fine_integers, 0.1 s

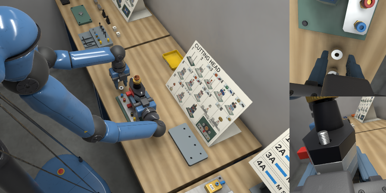R 514 -162 118, 38 92 -1, 92 -38 0, 60. L 539 -23 48, 0 0 -100, -92 38 0, 38. Base. Camera -49 -723 1105, 46 41 -79, 67 -74 0
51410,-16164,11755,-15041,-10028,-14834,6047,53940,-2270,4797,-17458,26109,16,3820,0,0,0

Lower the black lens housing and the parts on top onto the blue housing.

51372,-16099,12022,-15058,-10030,-14827,5048,53905,-2248,4825,-17459,26108,13,3820,-4,10,1
